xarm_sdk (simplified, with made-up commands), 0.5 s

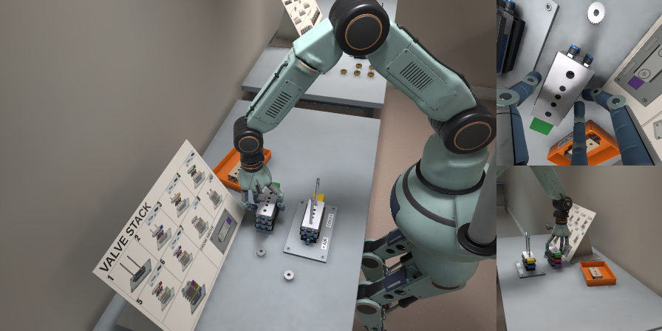R 448 163 71, -6 0 -100, 100 1 -6, 49, tips 0 -71 147, 11 7 147, -12 7 146. Base. Camera 208 827 887, 27 -68 -68, -95 -31 -6
arm.set_servo_cartesian([447.7, 162.6, 71.1, -176.8, 0.1, 90.6])
arm.set_gripper_position(293)
arm.move_thumb(0.0, -70.7, 146.8)
arm.move_index(11.5, 6.7, 146.6)
arm.move_middle(-11.6, 7.0, 146.4)
base.move(0.0, 0.0, 0.0)

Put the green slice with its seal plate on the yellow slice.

arm.set_servo_cartesian([446.5, 162.4, 71.2, -176.8, 0.1, 91.1])
arm.set_gripper_position(141)
arm.move_thumb(0.0, -56.7, 146.8)
arm.move_index(5.3, 3.0, 147.0)
arm.move_middle(-7.6, 5.0, 146.4)
